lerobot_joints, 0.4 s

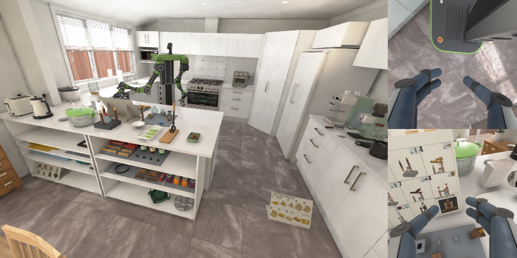R joints 87 31 81 59 -86 51, 264 -900 1091, 41 -71 -57, -86 -51 1, 50, tips 0 -34 146, 12 33 147, -12 33 147. L joints -4 -51 116 3 -105 4, 36 218 762, 0 0 -100, -100 0 0, 40, tips 0 29 145, 12 -28 146, -12 -28 146. Torso joints 688. Base. Camera 2449 -1266 1675, -73 53 -44, 57 82 4
{"right_j1.pos": 86.8, "right_j2.pos": 30.9, "right_j3.pos": 81.2, "right_j4.pos": 59.0, "right_j5.pos": -85.7, "right_j6.pos": 50.9, "right_grip.pos": 40, "right_thumb_x.pos": 0.0, "right_thumb_y.pos": -34.1, "right_thumb_z.pos": 145.5, "right_index_x.pos": 11.5, "right_index_y.pos": 32.9, "right_index_z.pos": 146.6, "right_middle_x.pos": -11.5, "right_middle_y.pos": 32.9, "right_middle_z.pos": 146.6, "left_j1.pos": -4.5, "left_j2.pos": -50.8, "left_j3.pos": 115.8, "left_j4.pos": 2.9, "left_j5.pos": -104.9, "left_j6.pos": 4.4, "left_grip.pos": 31, "left_thumb_x.pos": 0.0, "left_thumb_y.pos": 28.8, "left_thumb_z.pos": 145.0, "left_index_x.pos": 11.5, "left_index_y.pos": -27.9, "left_index_z.pos": 146.4, "left_middle_x.pos": -11.5, "left_middle_y.pos": -27.9, "left_middle_z.pos": 146.4, "t1.pos": 687.9, "forward.pos": 0.0, "left.pos": 0.0, "turn_left.pos": 0.0}

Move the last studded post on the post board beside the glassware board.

{"right_j1.pos": 95.0, "right_j2.pos": 33.4, "right_j3.pos": 76.4, "right_j4.pos": 64.1, "right_j5.pos": -95.8, "right_j6.pos": 43.0, "right_grip.pos": 40, "right_thumb_x.pos": 0.0, "right_thumb_y.pos": -34.3, "right_thumb_z.pos": 145.5, "right_index_x.pos": 11.5, "right_index_y.pos": 33.5, "right_index_z.pos": 146.6, "right_middle_x.pos": -11.5, "right_middle_y.pos": 33.5, "right_middle_z.pos": 146.6, "left_j1.pos": -4.5, "left_j2.pos": -50.8, "left_j3.pos": 115.8, "left_j4.pos": 3.0, "left_j5.pos": -104.9, "left_j6.pos": 4.4, "left_grip.pos": 32, "left_thumb_x.pos": 0.0, "left_thumb_y.pos": 29.1, "left_thumb_z.pos": 145.1, "left_index_x.pos": 11.5, "left_index_y.pos": -27.3, "left_index_z.pos": 146.5, "left_middle_x.pos": -11.5, "left_middle_y.pos": -27.3, "left_middle_z.pos": 146.5, "t1.pos": 687.9, "forward.pos": 0.0, "left.pos": 0.1, "turn_left.pos": 0.0}
